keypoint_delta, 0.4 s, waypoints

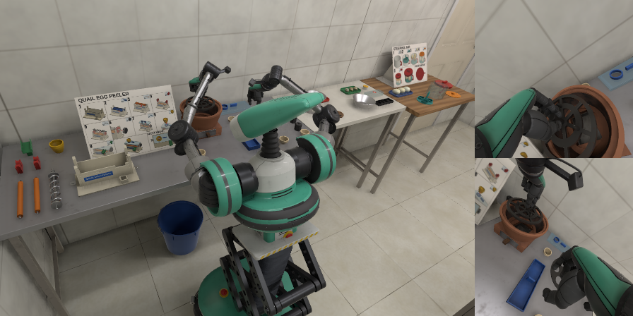R 137 689 1248, 0 100 0, -50 0 87, 26, tips 15 19 124, 15 75 125, 7 43 74, -10 40 66, -22 39 60. L -123 711 1334, -4 100 5, 59 7 -81, 2, tips 15 -38 124, 24 -55 126, 6 -54 125, -10 -42 56, -22 -41 52. Base. Camera 920, 5 63 77, 100 -9 0

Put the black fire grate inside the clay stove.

R500500499498499504503499497t500500500i500500500m500500500r500500500l500500500 L506509520496499507499499498t502485494i497510496m500505497r500500500l501500500 B500500500
